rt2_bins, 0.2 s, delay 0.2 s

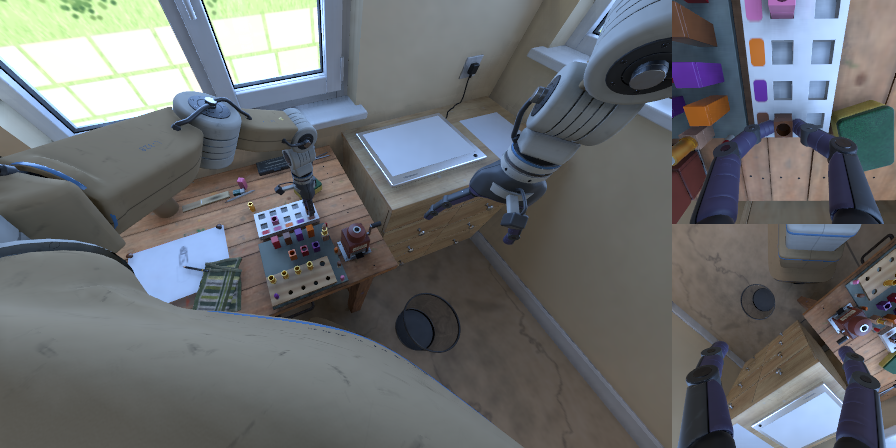R 391 -124 298, 0 0 -100, 0 100 0, 126, tips 0 -74 146, 0 74 147. L 475 288 41, 0 0 -100, 70 71 0, 15, tips 0 16 146, 0 -16 146. Base. Camera 84 27 663, 50 20 -84, 37 -93 0

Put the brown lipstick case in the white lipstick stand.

0 128 128 128 128 128 128 0 128 128 128 128 128 128 128 128 128 128 128 128 214 128 133 129 128 122 129 128 128 128
